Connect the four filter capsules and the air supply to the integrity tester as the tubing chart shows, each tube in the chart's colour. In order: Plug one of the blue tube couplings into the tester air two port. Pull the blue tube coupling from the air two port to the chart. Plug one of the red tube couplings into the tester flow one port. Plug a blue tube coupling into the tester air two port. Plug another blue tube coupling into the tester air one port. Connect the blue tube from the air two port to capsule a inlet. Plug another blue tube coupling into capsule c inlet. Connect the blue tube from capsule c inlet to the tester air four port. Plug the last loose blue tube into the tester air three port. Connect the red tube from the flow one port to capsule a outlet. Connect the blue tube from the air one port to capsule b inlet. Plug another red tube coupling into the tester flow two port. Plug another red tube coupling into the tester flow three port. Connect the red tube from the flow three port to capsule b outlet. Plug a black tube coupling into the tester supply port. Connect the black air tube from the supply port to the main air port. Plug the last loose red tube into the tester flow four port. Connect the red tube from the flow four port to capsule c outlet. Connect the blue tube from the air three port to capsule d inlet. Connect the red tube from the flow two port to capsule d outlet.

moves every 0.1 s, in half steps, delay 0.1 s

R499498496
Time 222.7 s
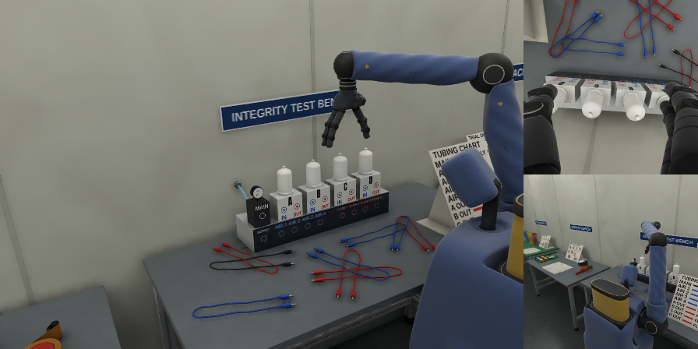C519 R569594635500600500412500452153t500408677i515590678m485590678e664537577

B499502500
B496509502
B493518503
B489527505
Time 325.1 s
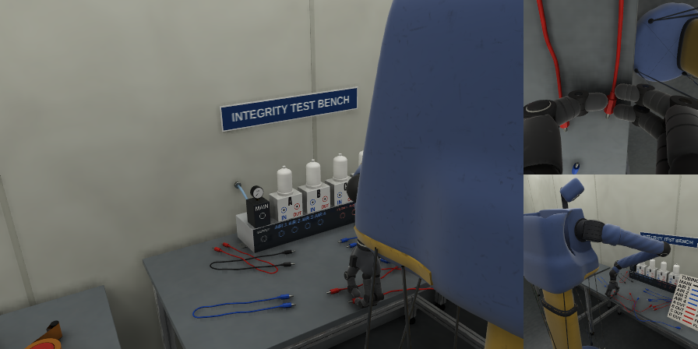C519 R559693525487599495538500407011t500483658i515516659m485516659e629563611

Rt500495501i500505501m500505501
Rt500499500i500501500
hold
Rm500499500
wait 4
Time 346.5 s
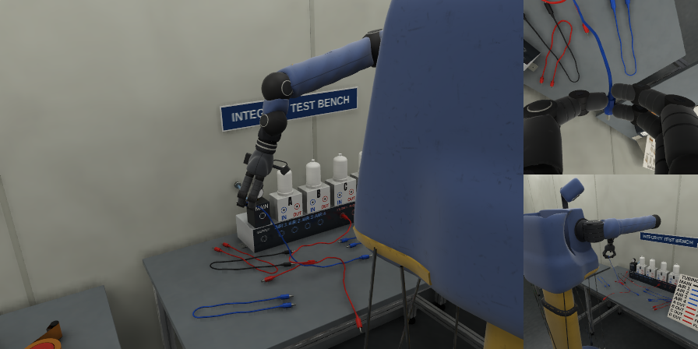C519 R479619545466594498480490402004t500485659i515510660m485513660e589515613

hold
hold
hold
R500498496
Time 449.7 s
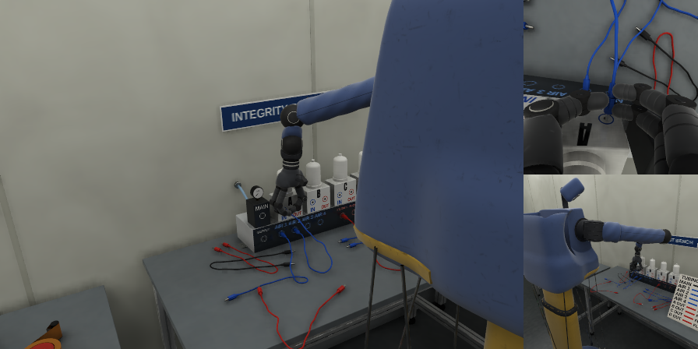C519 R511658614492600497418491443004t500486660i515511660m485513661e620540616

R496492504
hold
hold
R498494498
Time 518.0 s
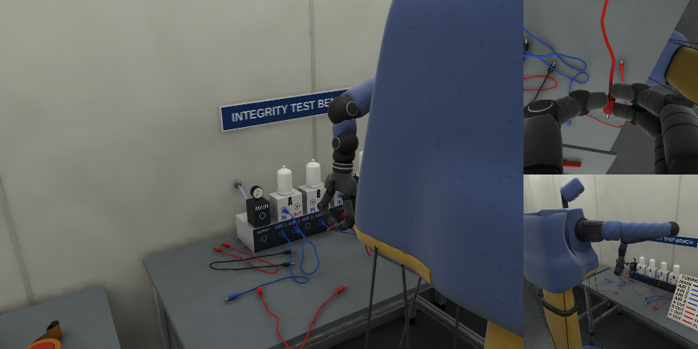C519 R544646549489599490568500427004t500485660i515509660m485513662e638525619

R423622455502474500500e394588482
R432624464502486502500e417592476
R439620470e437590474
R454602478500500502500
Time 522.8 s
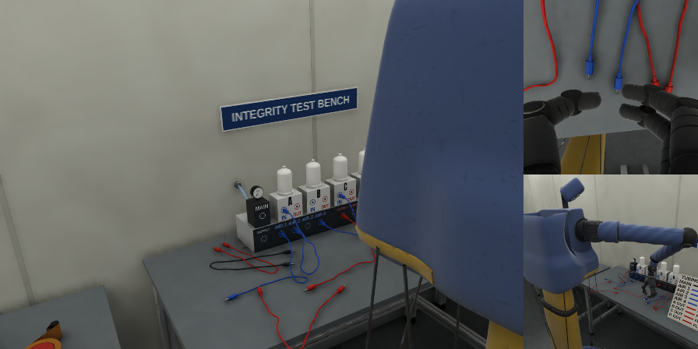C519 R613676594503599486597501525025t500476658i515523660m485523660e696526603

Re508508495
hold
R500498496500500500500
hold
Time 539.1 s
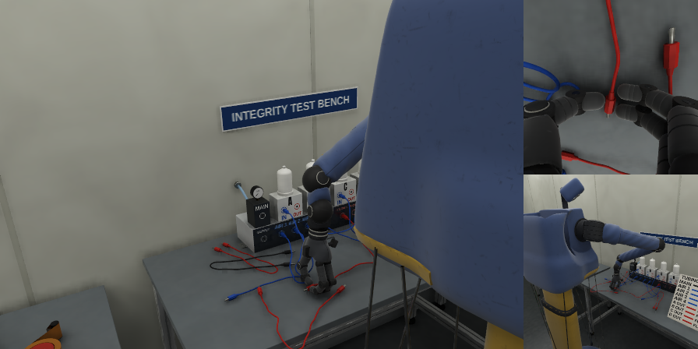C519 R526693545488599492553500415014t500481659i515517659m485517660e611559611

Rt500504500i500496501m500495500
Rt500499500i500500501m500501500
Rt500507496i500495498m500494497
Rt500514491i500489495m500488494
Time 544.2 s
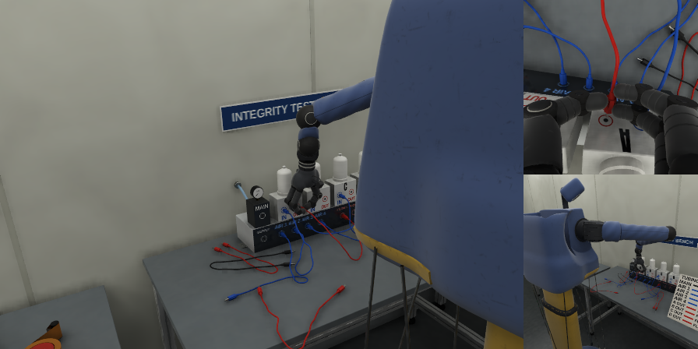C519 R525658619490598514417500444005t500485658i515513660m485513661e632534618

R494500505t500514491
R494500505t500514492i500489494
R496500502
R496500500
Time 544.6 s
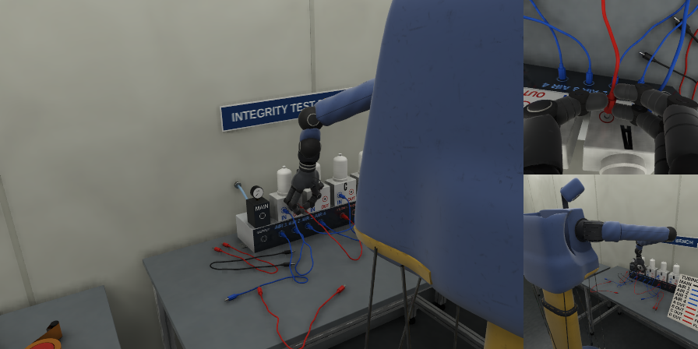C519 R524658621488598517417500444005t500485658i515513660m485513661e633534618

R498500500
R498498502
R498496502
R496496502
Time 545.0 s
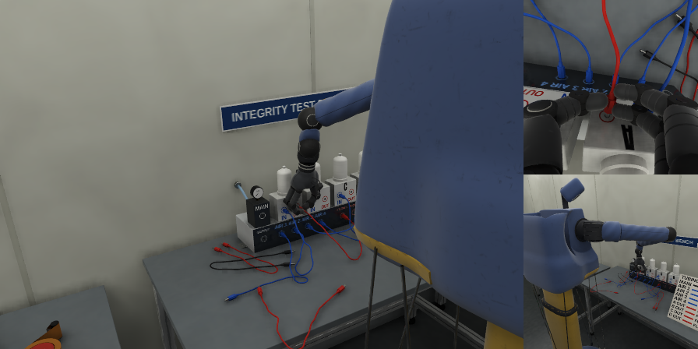C519 R523659622488598517417500444005t500485658i515513660m485513660e633535618

R496496502e494496501
Rt500516490i500487493m500486492
Rt500517489i500486492m500484491
Rt500519487i500484491m500483490
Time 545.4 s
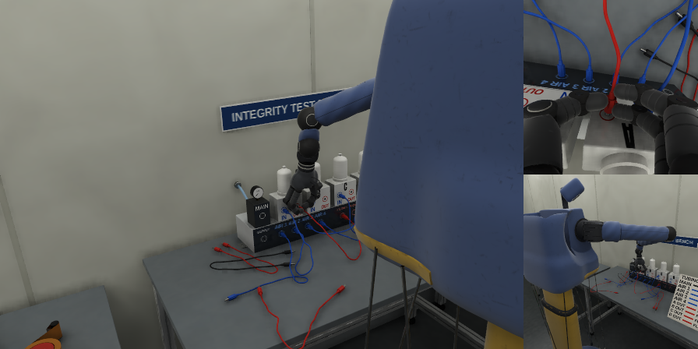C519 R523659622488598517417500444005t500485658i515512660m485513660e632534618

Rt500519488
R498496500
R494496505
R493494509
R491494511
R491494513502500500500
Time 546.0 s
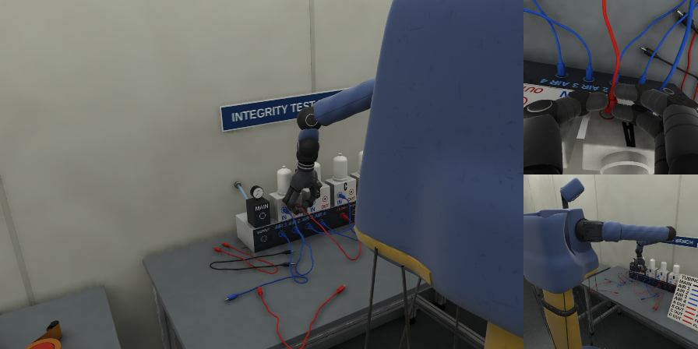C519 R523659623488598517417500444005t500485658i515512660m485513660e632534618

R489494515
R491494513
R493494511
hold
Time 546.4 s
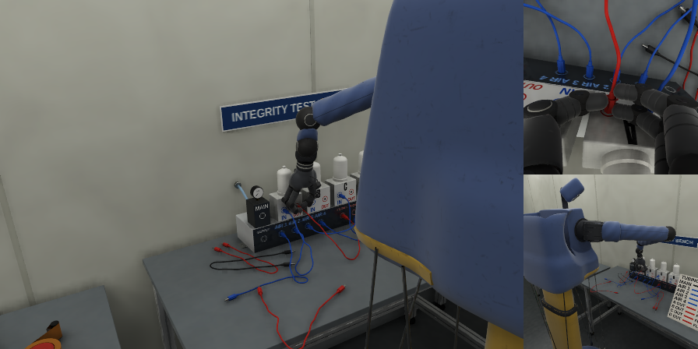C519 R522659624488598517417500444005t500485658i515512660m485513660e631534618

hold
R498494500
R501494492
R503494490
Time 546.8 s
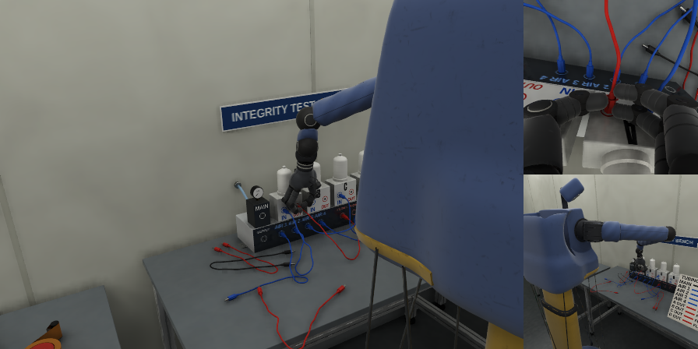C519 R522659624488598518417500444005t500485658i515512660m485513661e631534618

Rt500518489i500485492m500484491
R501494492
Rt500519487i500484491m500483490
Ri500485491
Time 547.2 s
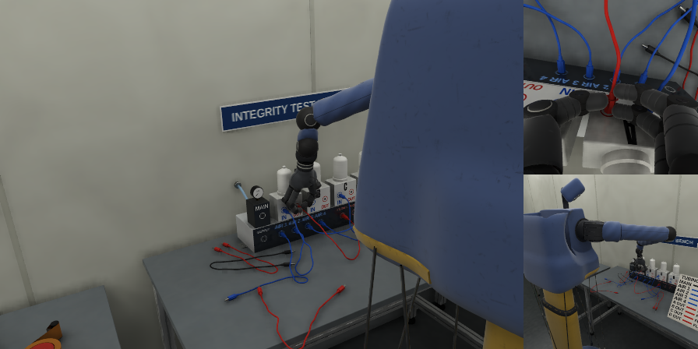C519 R522659624488598518417500444005t500485659i515512660m485512661e631534618

Rt500513491i500490494m500489493
R499496494t500502497i500500498m500499497
Rt500494500i500507500m500507499
Rt500493500i500508500m500508499
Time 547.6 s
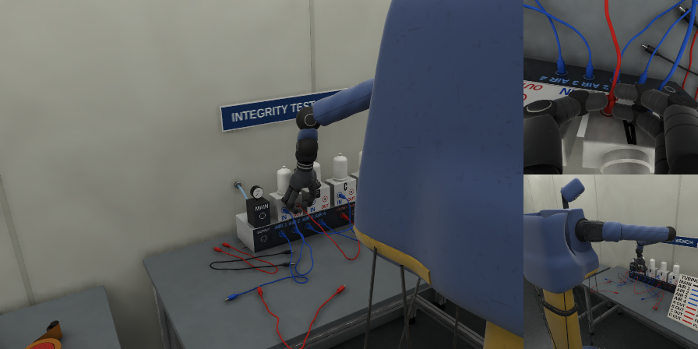C519 R522659624488598517417500444007t500484658i515514660m485513660e631534618

R502496496i500507501m500508501
Ri500503500m500504500
Rt500499500m500501500
Rt500501500
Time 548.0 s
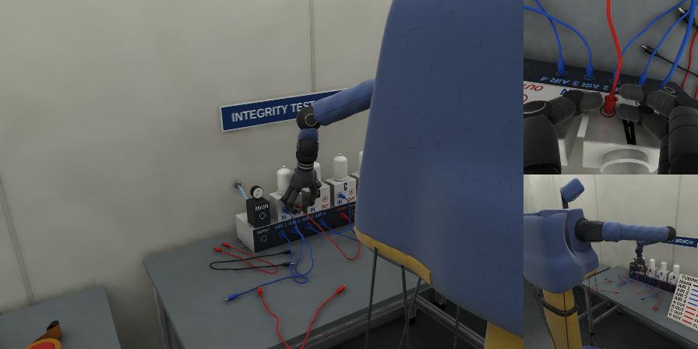C519 R522659623488598517417500444021t500478658i515520660m485521660e631534618

R500492496t500498500i500502500m500502500
R501472488500498500500
R498452476500494500500t500498500
R475456448500482500500e482480502
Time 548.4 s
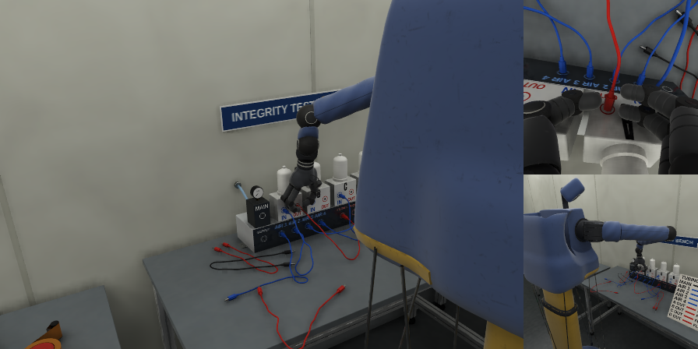C519 R522656623488598517418500443024t500476658i515522660m485522660e632533618

R450476418500466498500e458488502
R432498400498456498500e436502498
R424510397498452498500e427512495
R422516397498450498500e421516491
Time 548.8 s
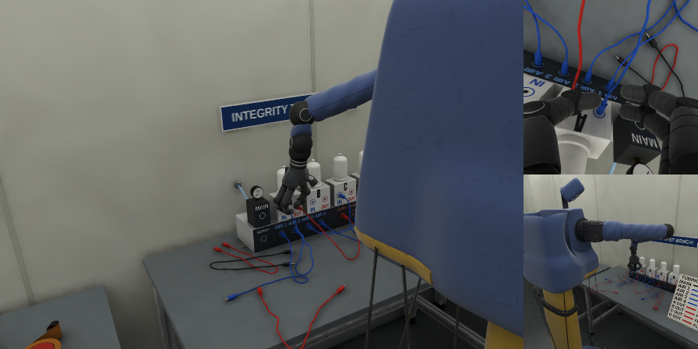C519 R512652606485598513435500424024t500476658i515522660m485523660e624530618

R426518399498450498500e421516489
R426518397498450498500e416518486
R426518397500450498500e412518482
R426520397500448500500e412518478
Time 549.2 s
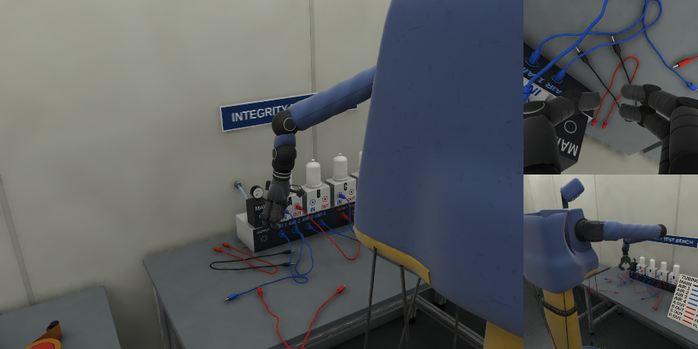C519 R496656585483598506466500406024t500476658i515522660m485523660e606533616

R428524396500446500500e409522472
R430530396500444498500e407522469
R432536398500442498500e404522463
R432540400500440498500e404520459
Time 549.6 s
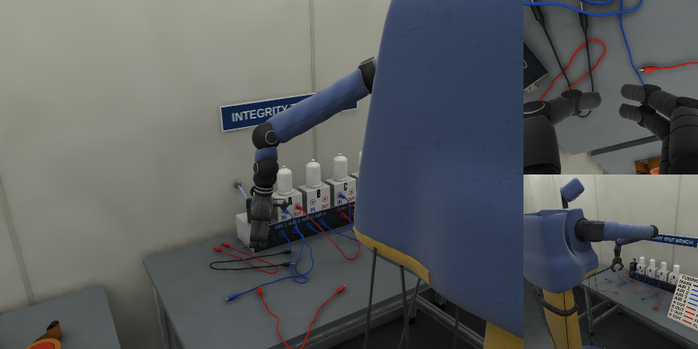C519 R481663563484599500505500400024t500476658i515522660m485523660e586536610

R434540400500438498500e399520451
R441542407500442498500e407520451
R448536417500450500500
R462528437502462500500
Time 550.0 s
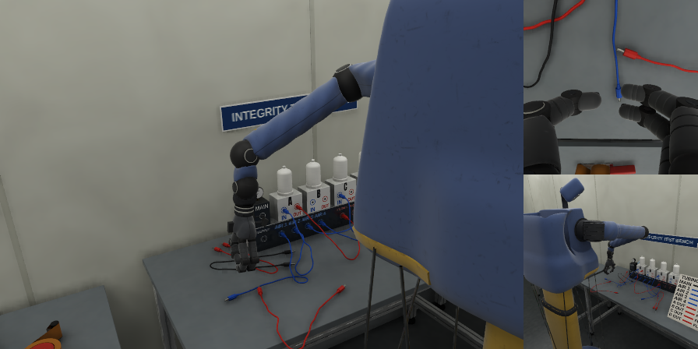C519 R468672544487599493546500411024t500476658i515522660m485523660e565540600

R474516456502474500500
R488506479500486500500
R497502492
hold
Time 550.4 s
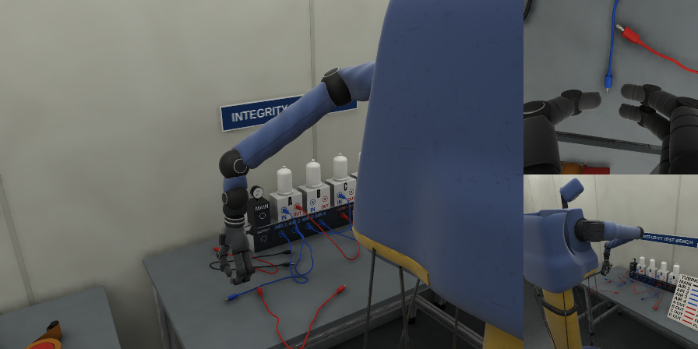C519 R463676536489599492561500421024t500476658i515522660m485523660e555542593

hold
R498520498
R496544500
R498560500
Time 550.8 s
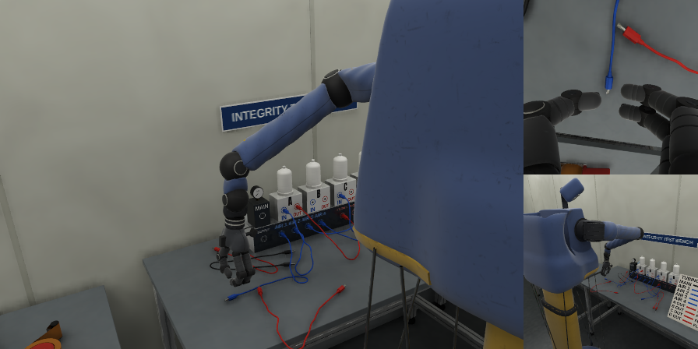C519 R463679537489599491561500420024t500476658i515522660m485523660e555543593

R498558502
R500550500
R500538498
R500524498
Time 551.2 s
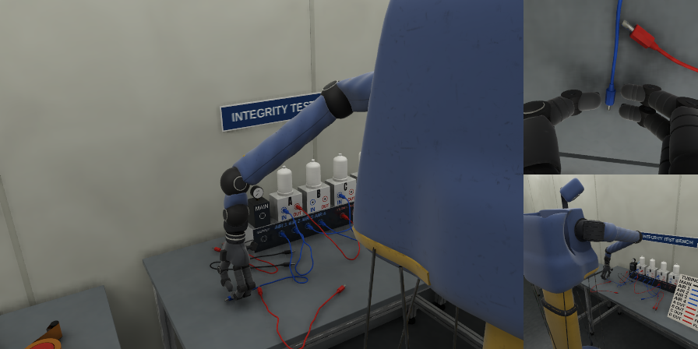C519 R463690537489599491561499421024t500476658i515522660m485523660e554551590

R500514498e495506494
R502506498
hold
hold
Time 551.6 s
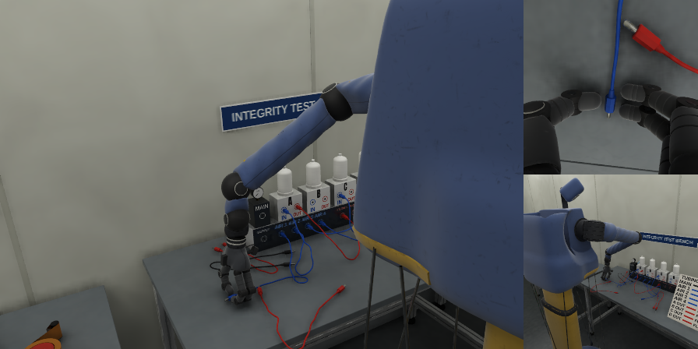C519 R463693537489599491561500420024t500476658i515522660m485523660e553553589

hold
hold
R500500496i500501501
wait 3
Rt500505500i500496501m500495500
hold
hold
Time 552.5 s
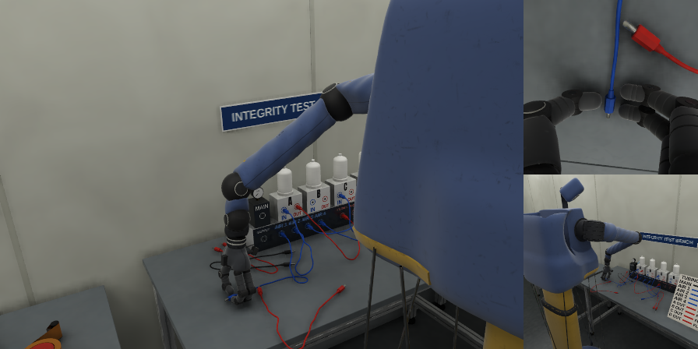C519 R463693537489599491561500420020t500478658i515520660m485521660e554553589

Rt500503500i500496500m500495500
Rt500503500i500495500m500495500
Rt500503500m500495500
Rt500504500i500496501m500495500
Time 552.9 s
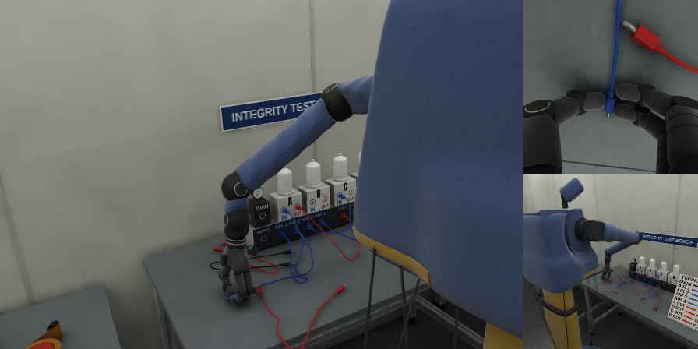C519 R463694537489599491561500420010t500482658i515515659m485515660e553553589

Rt500499500i500496501m500501500
Rt500499500i500501501m500499500
Rt500507496i500495498m500493497
Rt500515491i500490494m500487493
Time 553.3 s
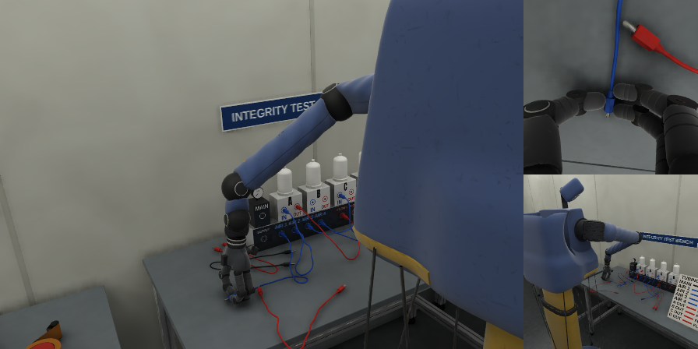C519 R463693537489599491561500420009t500482659i515512660m485514660e554553589

Rt500520488i500485492m500484491
Rm500484491
Ri500486492
Rt500519488m500483491
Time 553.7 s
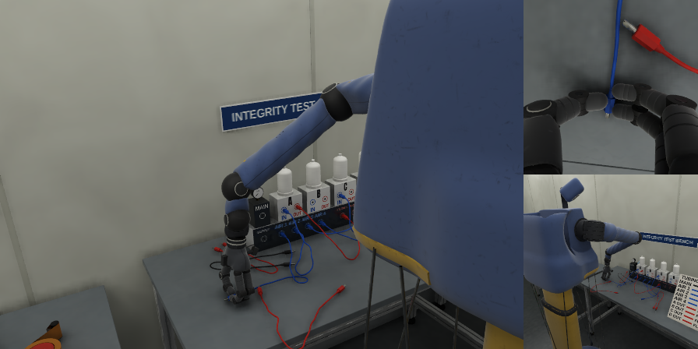C519 R463693537489599491561500420005t500485658i515511659m485513660e554553589

Ri500486492
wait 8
R504472498
R512442497500504500500
R532412497500516500500
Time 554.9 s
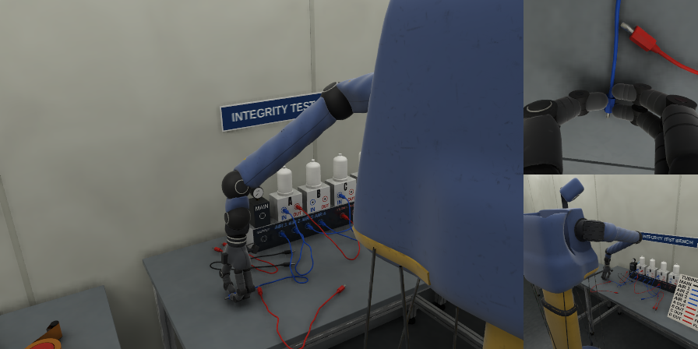C519 R464690537489599491560500420005t500485659i515511659m485513661e554552590

R558398497500528500500
R576392495500536498500e561448548
R584394496500540498500e560444544
R588400498500542496500
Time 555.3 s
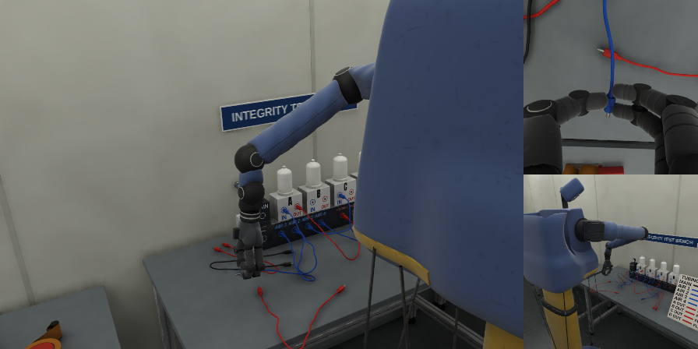C519 R476669537487599494542500409005t500485659i515511659m485513661e565542599

R593406503500542496500
R600418515500540496500
R609432528500538496500e592454541
R614448541500534496500
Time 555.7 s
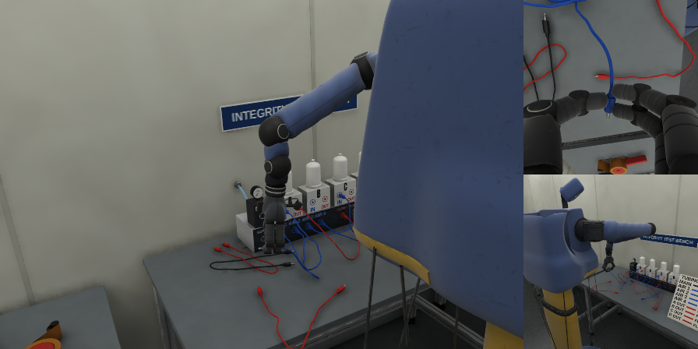C519 R496651539486599498514500401005t500485659i515511659m485513661e580532608

R617464551500532496500
R618478559500528496500
R618488561500526496500e637486525
R616490563500526496500e645484520
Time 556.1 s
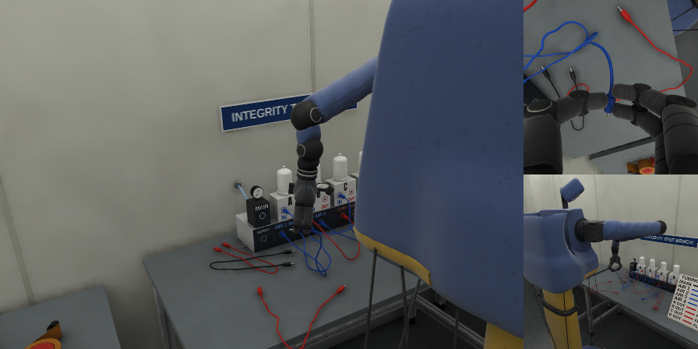C519 R521644551486599501492500400005t500485659i515511659m485513661e604526616

R614488564500526498500e650480512
R614488563500526498500
R613490566500526498500
R602494581500532498500e649490484
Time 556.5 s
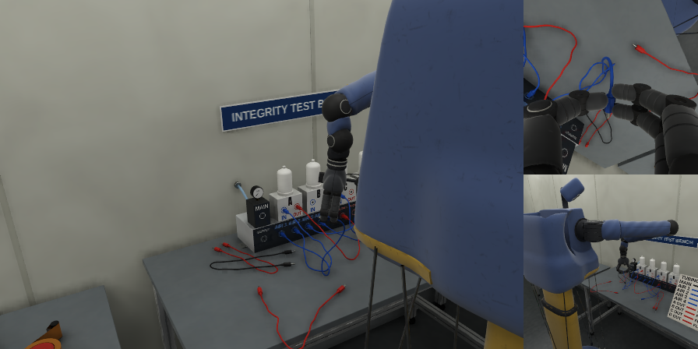C519 R545642565487599503473500404005t500485659i515510659m485513661e635522619

R581500595500538498500e631488482
R541510611500546498500e583498484
R503520620500550496500e531506493
R467528620500550496500e484508503
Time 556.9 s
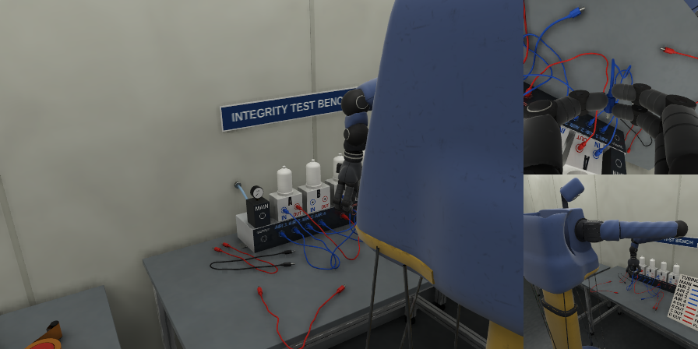C519 R559643586489599506447499415005t500485659i515510659m485513661e661520616

R446530614502546498500e459512508
R443530600502540500500e455516508
R448526589502534500500
R459524572502522500500
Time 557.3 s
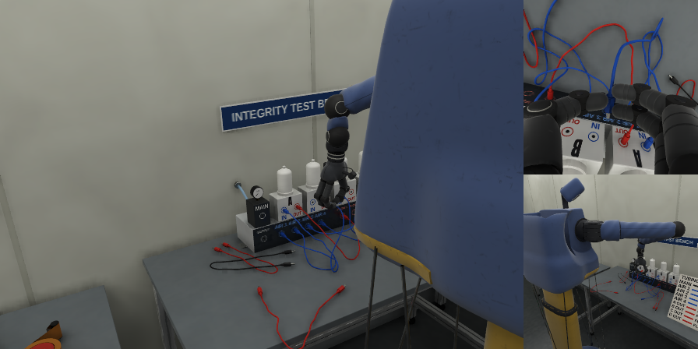C519 R549650610493600507423499437004t500485659i515510659m485513661e654523617

R467522559504512502500
R472522545504506502500
R479518534
R486510517
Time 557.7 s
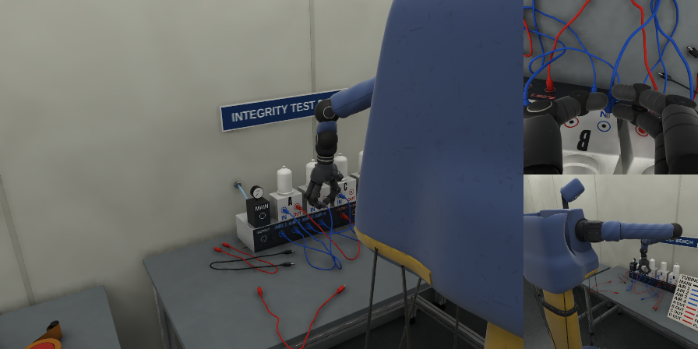C519 R543656623494599509417500444004t500485659i515510659m485513661e647526618

hold
R498498496
hold
R500496498500500500500
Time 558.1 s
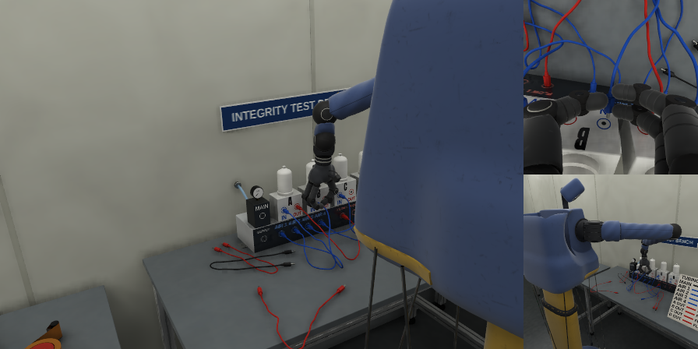C519 R541657624494599509417500444004t500485659i515510659m485513661e645527618

R496496502496504498500
R493496509494506497500e478496502
R491496513493508495500
R491496515493508495500
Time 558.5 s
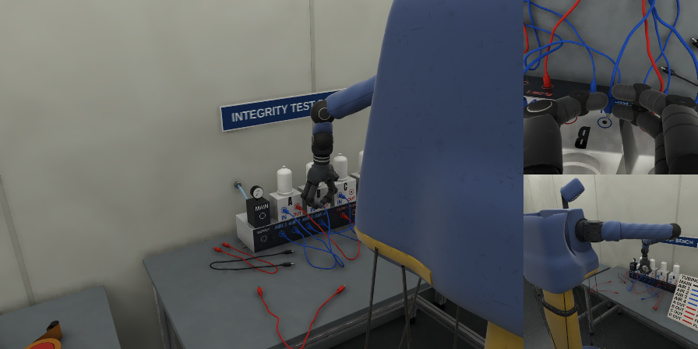C519 R541657626496600506416500446004t500485659i515510659m485513661e643527618

R493500511
R495502507
R496502504
R498502502
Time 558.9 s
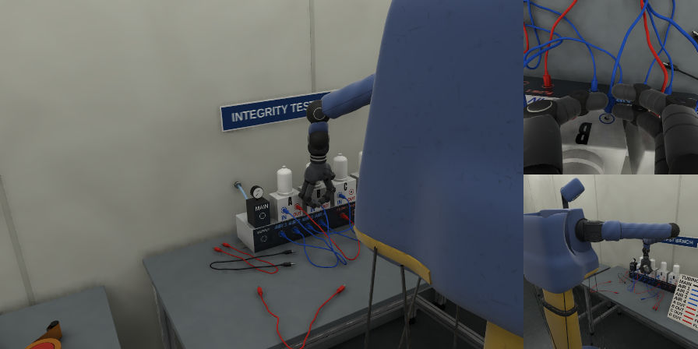C519 R540658628498600504414500449004t500485659i515510659m485513661e639527618

R498502502
R496502502
R496498502
R496496502
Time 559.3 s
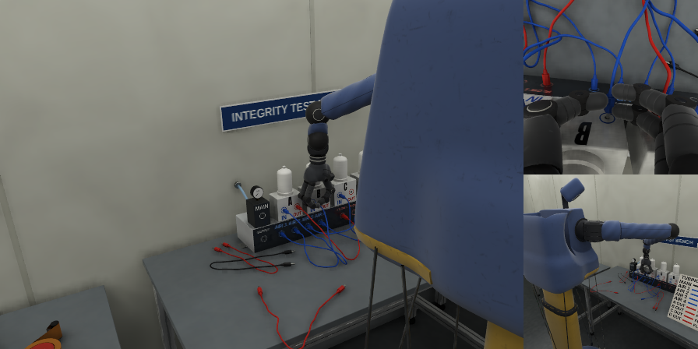C519 R539659629498600504414500449004t500485659i515510659m485513660e638527618

R496494502
R496494502
hold
hold
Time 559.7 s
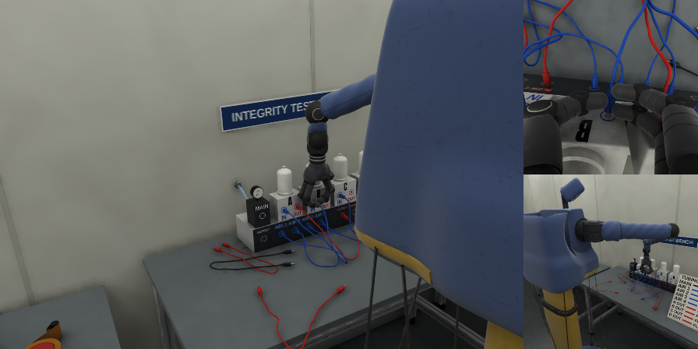C519 R539658630498600504414500449004t500485659i515510659m485513661e638527618

hold
R494496503
R493496507504500502500
R493494509508500503500
R493494511511500505500
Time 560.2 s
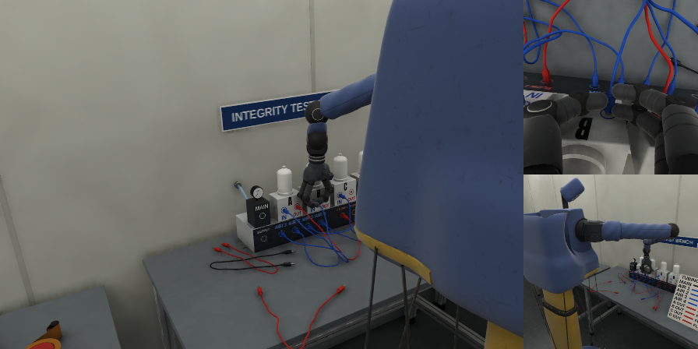C519 R538658631497600505414500449004t500485659i515510659m485513661e638527618

R491494513
R489494513t500520487i500485492m500482490
R491492511502500502500
R491492511
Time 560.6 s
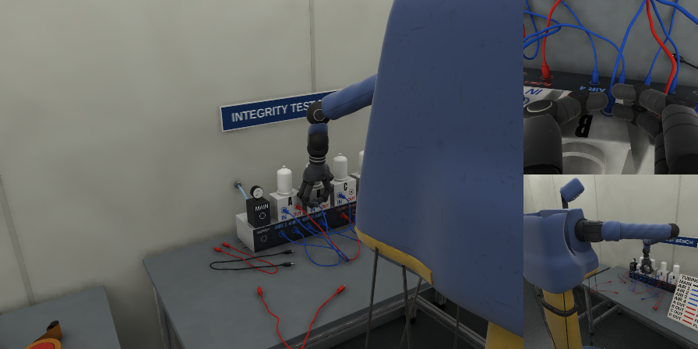C519 R538659632495600509414501448004t500485659i515510659m485513661e639528618

hold
hold
R496494500494502497500
R499492492489502495500
